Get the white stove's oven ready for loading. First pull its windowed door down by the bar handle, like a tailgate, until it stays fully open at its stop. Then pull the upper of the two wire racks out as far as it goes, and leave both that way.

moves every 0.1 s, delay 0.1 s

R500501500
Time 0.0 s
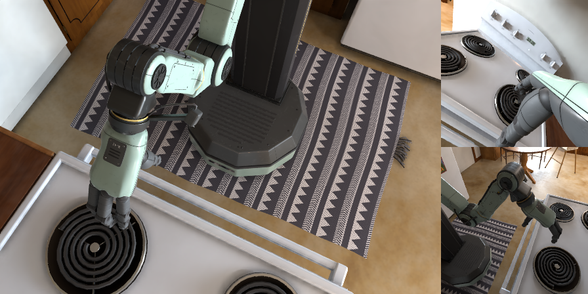C567 R463671297500600499455500411115t519487648i527625649m505626650r484626645e498680377

R502502500501499501500
R505503499501496503500
R508504499502493505500t500502501i500499501m500499500r500499500
R511504499503491507500t500506502i500497501m500498500r500497500
R513503498503490508500t500499500i500499500m500499500
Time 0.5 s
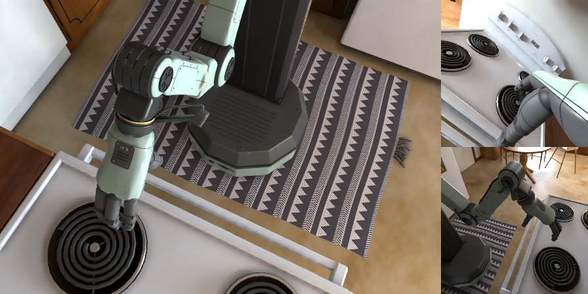C567 R466672296495600502462500407115t519489648i527624650m505625650r484625645e500680377

R515503497504488509500t500501500r500499500
R516503497504487510500i500501500r500499500
R515503498504487510500t500506502i500501500m500498500r500498500
R515503499504487510500t500501500i500502499
R515503499504487510500t500502501m500499500r500497500
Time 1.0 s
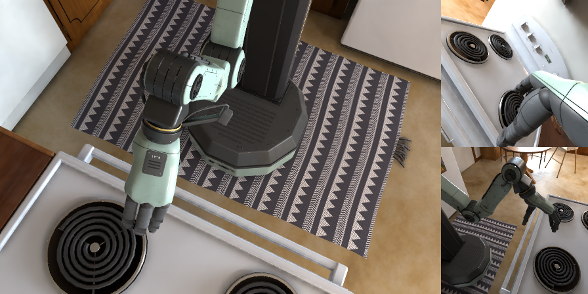C567 R473672295475597505485502401110t519493649i527621650m505623650r484622645e506681376

R515503500505487510500t500508501i500498500m500499500
R515502499505487510500t500501500i500504499m500498500
R515501499504488510500t500499499i500503498m500495500r500498500
R515501499504488510500t500497499i500503498
R515501499504487510500t500500499i500499499m500496500r500498500
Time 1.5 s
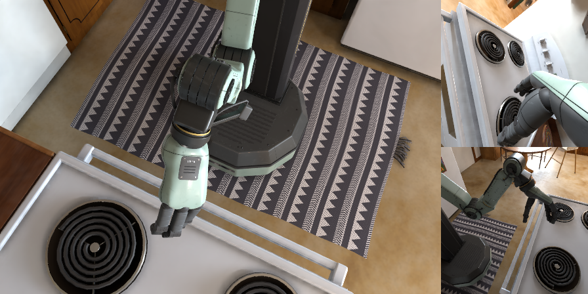C567 R481672294456589505508510401104t520495649i527618651m505619650r484619645e513683375

R515500499504487510500t500503500i500501500m500499500r500497500
R515501499505488510500t500511501i500495501m500497500r500498500
R514502499505488510500t500501500i500496500
R514501499504487510500t500499500m500497500r500498500
R515500499504487510500t500501500i500502500m500499500r500497500
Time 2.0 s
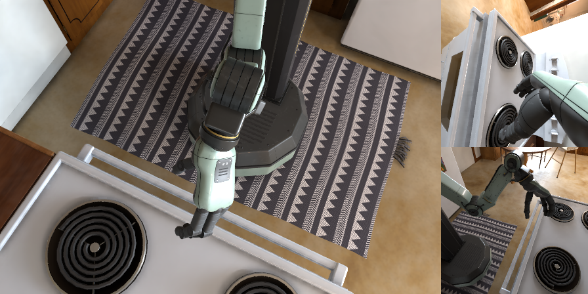C567 R489672292438579499529522407095t520500649i527614650m505615650r484616645e520684375

R514499500504488510500t500509500i500499500m500498500
R515499501504488510500t500499500i501500500m500499500
R516498501504488510500t500504500i500495500m500497500r500499500
R515498500505488510500t500497499i500500499m500498500r500498500
R514499500505488510500t500500499i500497499m500497500r500498500
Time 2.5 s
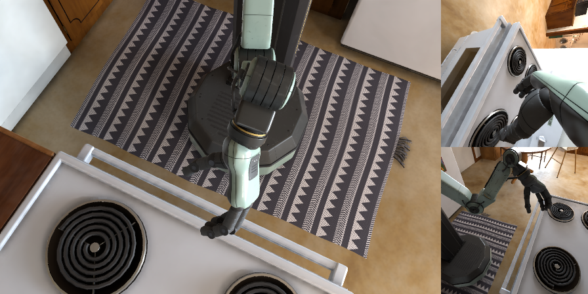C567 R498670292426566488545536418089t520504649i527612650m505612650r484613645e526686377

R513498500504488510500t500501500i500499500r500497500
R514498500504488511500t500509501i500495501m500496500
R515498500504488511500t500501500i500498500m500499500r500499500
R515497500504488510500t500499500i500500499r500498500
R515497500504488511500t500503500i500498500m500499500r500497500
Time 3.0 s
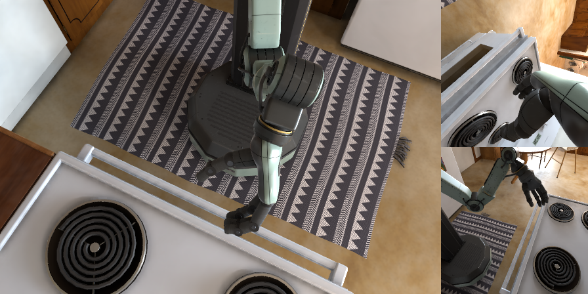C567 R506668291418551474554553434083t520506649i527609650m505609650r484610645e532687378

R515497501504488511500t500501500m500498500r500498500
R516496501504489511500t500503500i500496500m500499500r500497500
R516497501504489511500t500507500i500494500m500497500
R515498501504488511500t500499500i500501500m500499500
R516497502504488510500t500504500i500497500m500497500r500499500
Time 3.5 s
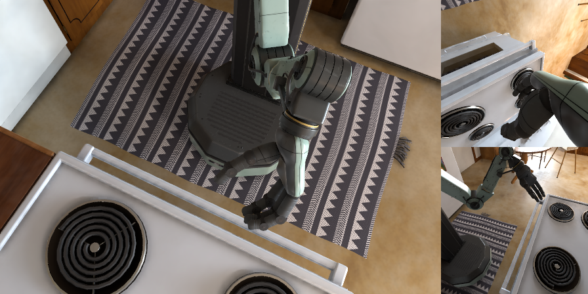C567 R515665291416536458554569451074t520511649i527603650m505606650r484606645e538688380

R517496502504489510500t500498500i500499500m500499500
R517496501504489511500m500497500r500498500
R516497501504489512500t500502500i500498500m500498500r500497500
R516497502504489511500t500500499r500498500
R516497503504489511500i500499500r500497500
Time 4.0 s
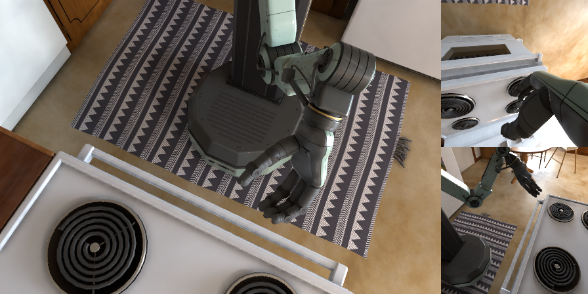C567 R525662291421522442546583469072t520511649i527602650m505603650r484603645e543689383

R515496503504489511500t500507500i500495500m500496500
R516496502504489511500t500502500i500498500m500498500
R516497503504489512500m499500500r500498500
R517498504504489512500t500499500i500499500m500499500r499500500
R518497504503490511500i500499500m500499500r499498500
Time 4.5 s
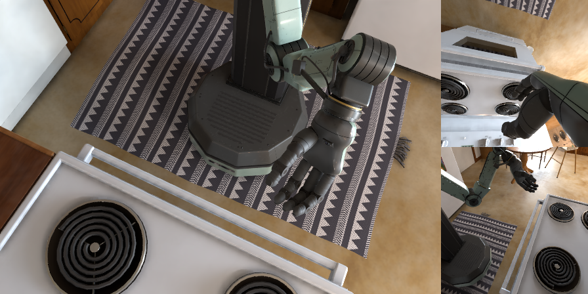C567 R535660292432511428532593484067t520514648i527599650m505601650r484600645e548691386

R518496504503490511500t500505500i500497500r500497500
R518496505504489511500t500502500i500498500m500498500r500498500
R517497505504489512500i500499500m500499500r500497500
R516497505503490511500t500507500i500496500m500497500
R515497504503492510500t500501500i500499500m500498500
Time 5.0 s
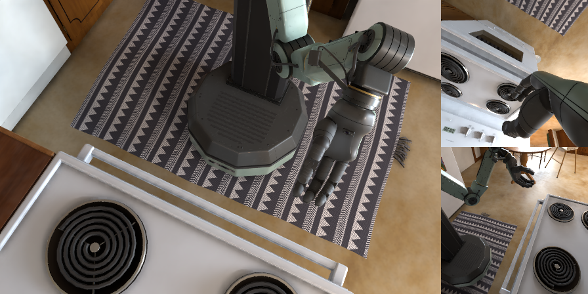C567 R545657294447503415512599496062t520516649i527596650m505599650r484597645e552692390

R513497503503493508500m500499500r500499500
R510498503502495506500t500498500m500497500
R505499502501497504500
hold
R500501500
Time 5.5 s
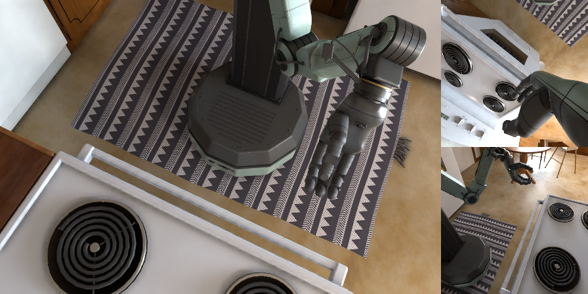C567 R551656296455501411501600501058t520518649i527595650m505595650r484596645e555693392

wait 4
R500502500
hold
hold
hold
R500502500
R500505500e501503499
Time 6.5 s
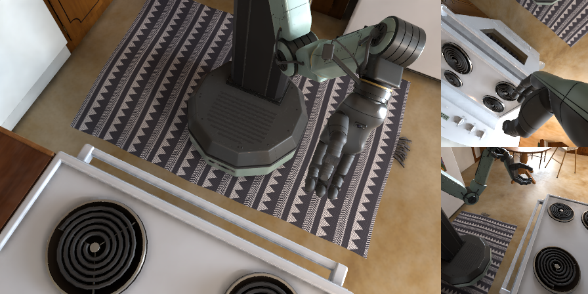C567 R551656296455501411501600501058t520518649i527595650m505595650r484596645e555693392

R500510500e501508498
R500514500e501513498
R500517500e501516498
R500521500e500519499
R500525500e499521501
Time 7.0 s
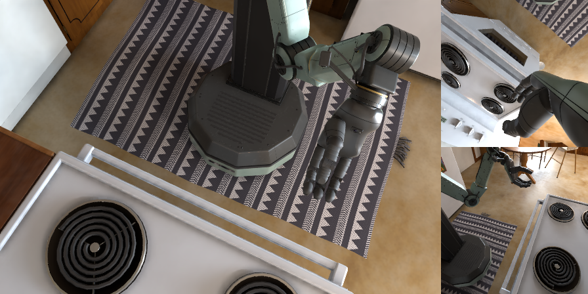C567 R551662296455501411501600501058t520518649i527595650m505595650r484596645e555698392

R500525500e499521501
R500522500e500520499
R500522500e500520499
R500522500e500519499
R499520500e501518498
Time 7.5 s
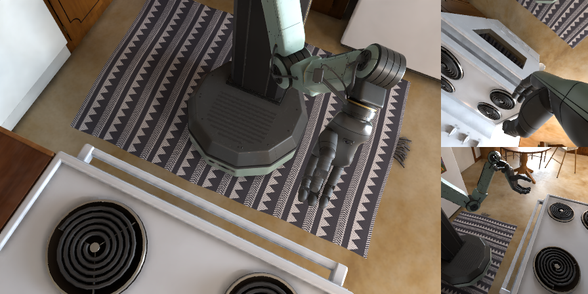C567 R551675296455501411501600500058t520518649i527595650m505595650r484596645e554710393

R499520500e501519498
R500521500e501520499
R500521500e501519499
R500520500e501518498
R500519500e501518498
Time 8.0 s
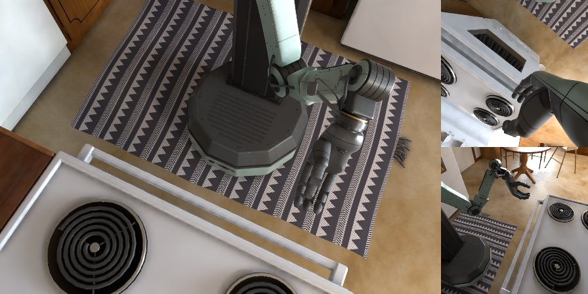C567 R551686296455501411501600500058t520518649i527595650m505595650r484596645e554721393

R500519500e501518498
R500520500e501518498
R500521500e501519499
R500521500e501519499
R500521500e501519499
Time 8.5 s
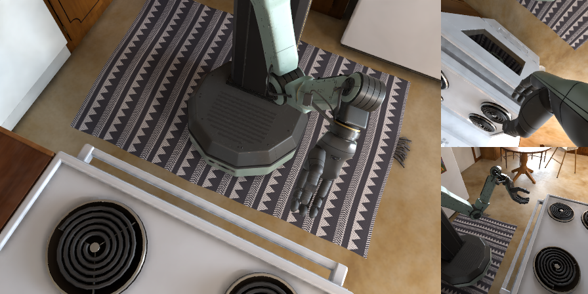C567 R551696296455501411501600500058t520518649i527595650m505595650r484596645e554732393

R500520500e501519498
R500520500e501519498
R500521500e501519499
R500521500e501519499
R500520500e501518498
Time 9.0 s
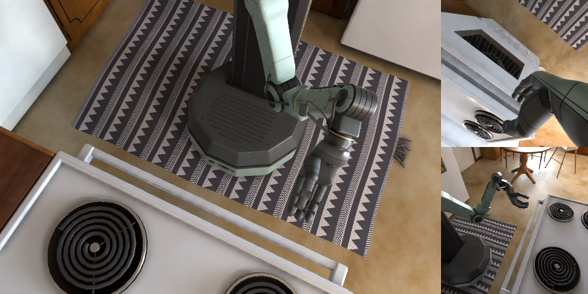C567 R551708296455501411501600500058t520518649i527595650m505595650r484596645e554743393

R500520500e501518498
R500520500e501518498
R500520500e501519498
R500521500e501519498
R500520500e501519498
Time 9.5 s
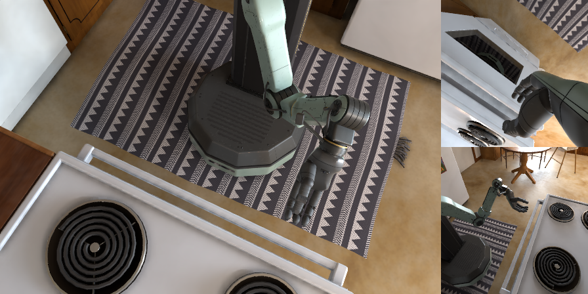C567 R551718296455501411501600500058t520518649i527595650m505595650r484596645e554754393

R500517500e502517496
R500512501e503513495
R500508501e502508497
hold
hold
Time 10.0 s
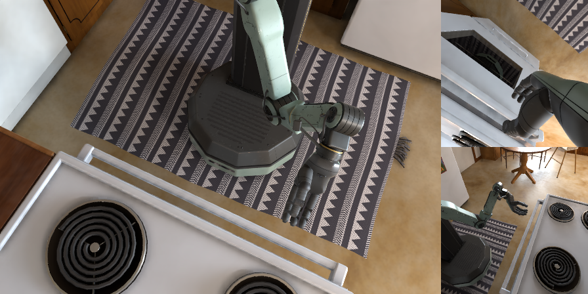C567 R551726296455501411501600501058t520518649i527595650m505595650r484596645e555763392

hold
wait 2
R499503497
R499504494499500500500t500501500i500498500m500499500r500498500
R499505490t500503500
R499506486499500501500t500501500i500499500m500499500r500499500
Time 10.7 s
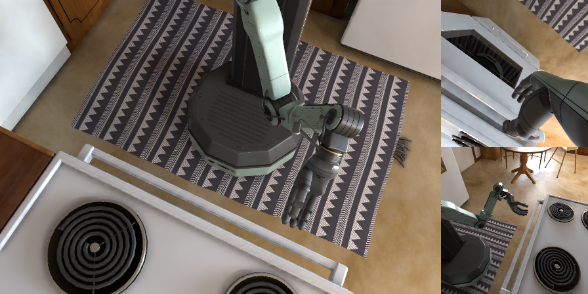C567 R551726295455500411501600500057t520518649i527595650m505595650r484595645e554763392

R499505484498500501500t500502500i500499500m500499500r500499500
R498504484t500507499i500496499m500497499r500498500
R496504484499499500500t499500500i500499500m500499500
R495505484499499501500t500505500i500497500m500498500r500497500
R494505484498500501500t500499500i500500501m500499500r500499500
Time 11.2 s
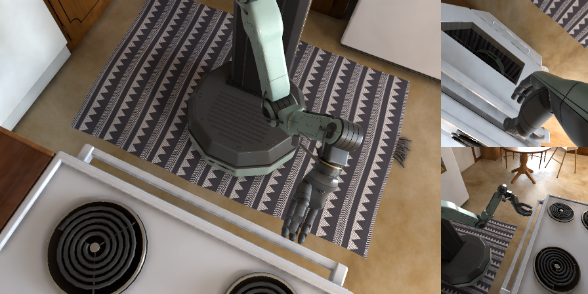C567 R550728286455498411500600497049t520523648i527591649m505592649r484592645e553762390

R494503484t500501500i500499500r500498500
R494502486499500501500t500507499i500496499m500497499
R494502488499499501500t500500501i500498500m500498500
R495502492499499500500t500502500i500498500m500499500r500499500
R497502495499500500500t500497501i500501501m500499501
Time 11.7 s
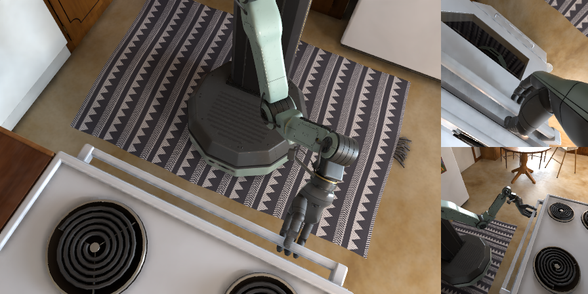C567 R546729278455494411498600495042t520527648i527588649m505589649r484590645e551760387

Rt500498500
R499501499
hold
hold
Rt500502500i500496500m500498500r500498500
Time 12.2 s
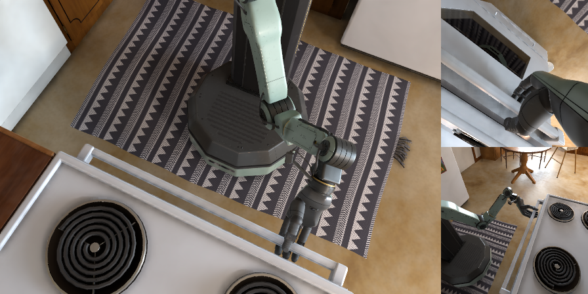C567 R545730276455494411498600494046t519524649i527589650m505588650r484589645e551760387

Rt500505500i500493500m500495500r500495500
Rt500505500i500493500m500495500r500495500
Rt500505500i500493500m500495500r500495500
Rt500504500i500493500m500495500r500495500
Rt500504500i500493500m500495500r500495500
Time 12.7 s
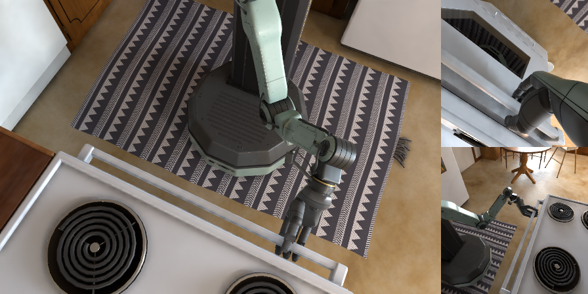C567 R545730276455494411498600494032t519529649i527580651m505582650r484583645e551760387

Rt500504500i500493500m500495500r500495500
Rt500505500i500493499m500495500r500495500
Rt500505500i500492499m500495500r500495500
Rt500505500i500498500m500494500r500495500
Rt500505500m500494500r500495500
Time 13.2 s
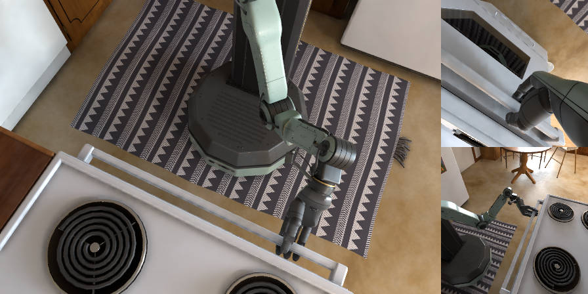C567 R545730276455494411498600494017t520536649i527571651m505574650r484575645e551760387

Rt500500499i500499499m500494500r500499500
Rm500494499
Rt500503499i500497499m500499499r500498499
Rt501517496i500490497m500498498r500497499
Rt503529491i500483494m500494497r500496499
Rt504536485i499478491m500490495r501494498
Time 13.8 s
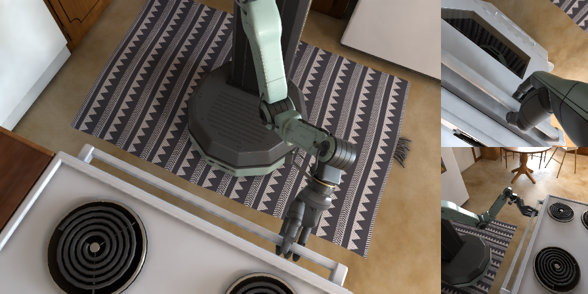C567 R545730276455494411498600494011t520538648i527570650m505568650r483573646e551760387

Rr501494498
Rt504532486r501494498
Ri500479491m501496498
Rt504529488m501497499
hold
R502502505
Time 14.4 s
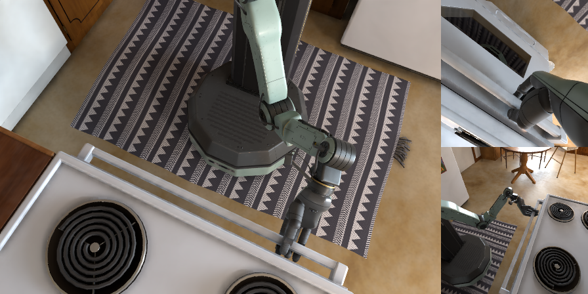C567 R545729275455493411498600493001t520545647i527567649m506562647r484569644e551760386

R502500506
R503500509
R505501511500500501500
R506502514
R507503517500499500500
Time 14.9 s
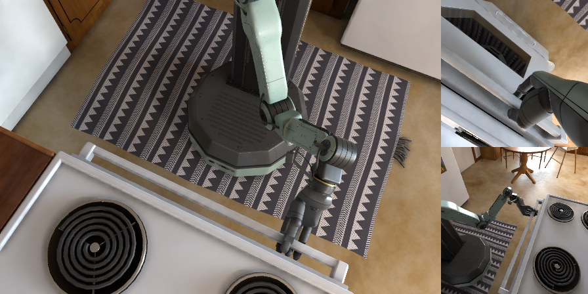C567 R545729276455492411497600493001t520545647i527568649m506562648r484569645e551760387

R508503519500499500500
R508503521500500500500
R509503522500500500500t503527488m500497499r500495498
R509503522499500501500
R509504521
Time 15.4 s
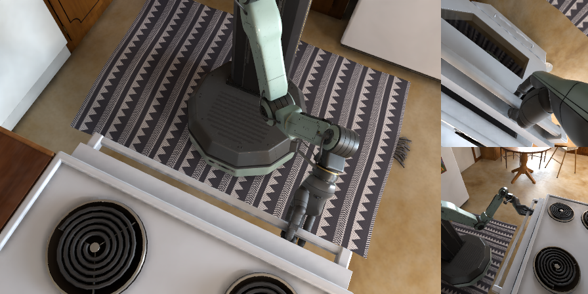C567 R549730284456491411497600492000t520547646i527568649m506563648r484570645e552764393

R510504520
R509504519500500500500
R508504519499500500500
R508504519
R508505519499500501500
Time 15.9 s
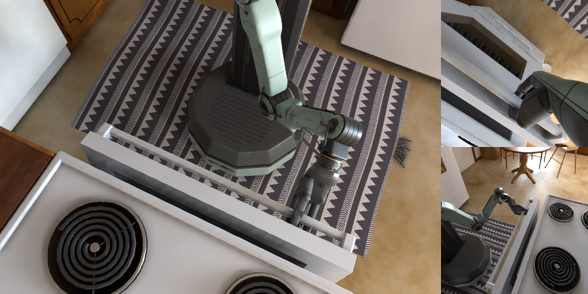C567 R553733293455489411496599490000t520548646i527568649m506562648r484569645e552767400

R508505518
R509505518t504524490i499478491r501494498
R509505519499500500500
R509505519
R508505519
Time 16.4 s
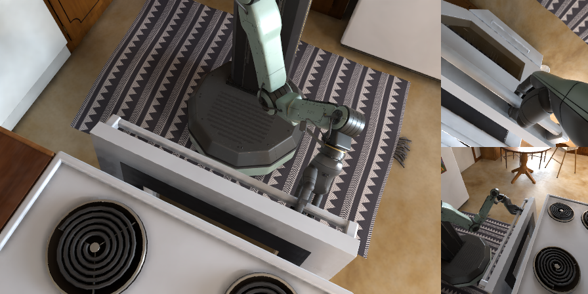C567 R558736301455487411495599488000t521549646i529568649m506562648r484569645e552770407

R508505518499499501500
R508506518
R507505517t502522491i497477490r500494497
R507505518500500500500
R508505519
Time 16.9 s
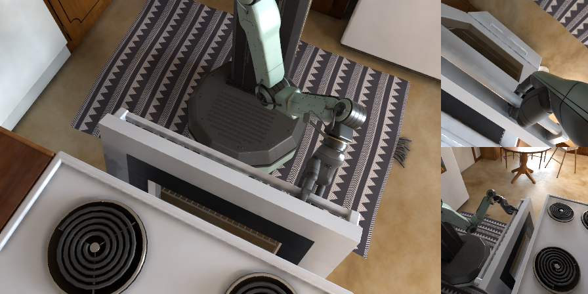C567 R561739308456485412494599486000t521550645i530569650m506563648r484569645e551773413

R508506519500500500500
R507506518500499500500t501520491i496477490
R506505516500499500500
R505504514t501519492i497475489m500496498
R505503512501499500500
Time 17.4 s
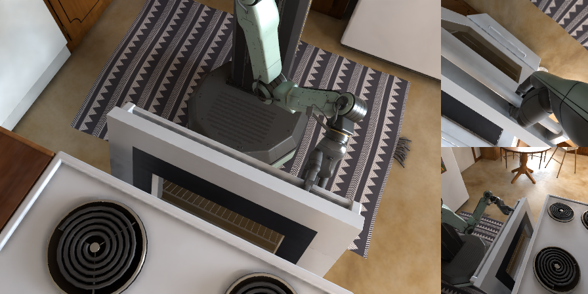C567 R565743316456482412493598484000t520552645i527570650m506563648r484570645e549775420

R504503510
R502502509t502517493i498476490r501492497
R502501508
R501500506
Ri498475489
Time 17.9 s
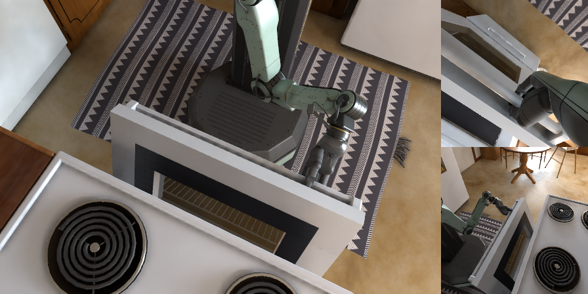C567 R566745318456481412492598483000t520552644i528570650m505563648r484570645e548776422

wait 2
R501501506
R502503507501499500500t502516494r501491496
R504505510
R504508511501499499500i499474488
R506511513501499499500t502515494i499475489
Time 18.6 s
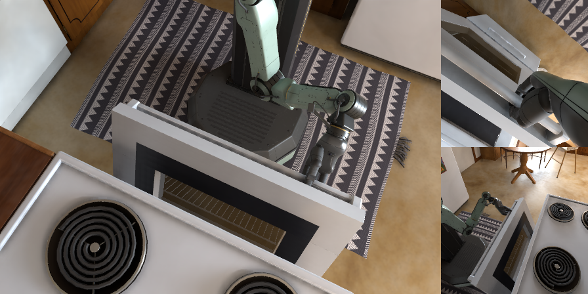C567 R567746320456480412492598482000t520552644i527570650m505563648r483570645e547776424

R507513515501499500500
R507514515i498475489
R507515515501499500500
R507515515
R508516514
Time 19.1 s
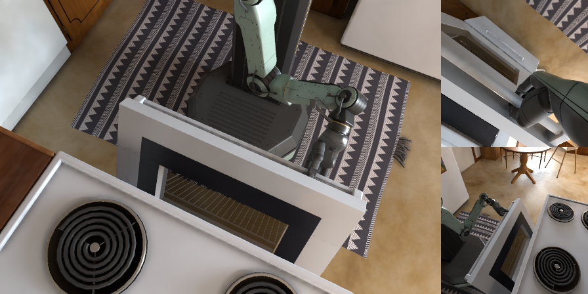C567 R570752327456478413491598480000t520552644i527568649m505562648r484568645e544777429

R508517514t502514496r501492496
R508517515
R507517514
R506517514502499500500
R506517514
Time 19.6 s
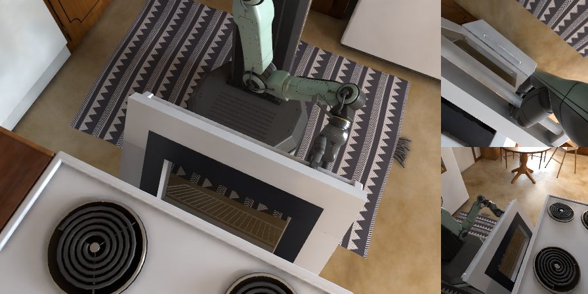C567 R574759334456477413491597479000t520552644i526567649m505562648r484567644e541778434

R507516513502499499500t501512496
R506516514
R506517514
R506516513501499500500t501511497i500477489m500497497
R506516513
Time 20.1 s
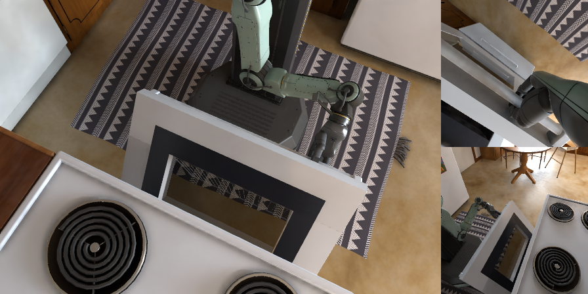C567 R577768342456477413491597479000t520553643i526566648m506561647r484566643e538779437

R506516513
R506517514
R505518514
R505518513i498479490
R505517513502500500500
